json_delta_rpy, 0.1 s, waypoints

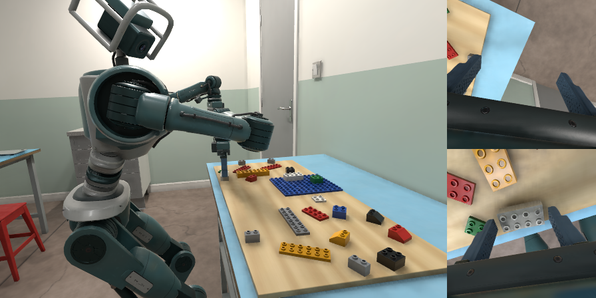R 350 42 43, 0 0 -100, -31 -95 0, 75. L 399 319 183, 0 0 -100, 0 100 0, 110. Base. Camera 80 -852 325, 28 94 -21, 95 -30 -5

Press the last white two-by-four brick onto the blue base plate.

{"right": {"position": {"x": -0.3, "y": 0.0, "z": -12.7}, "rotation": {"roll": 0.1, "pitch": 0.0, "yaw": -0.5}, "grip": 0.31}, "left": {"position": {"x": -0.2, "y": 0.1, "z": -0.2}}, "base": {"forward": -0.2, "left": 0.0, "turn_left": 0.0}}
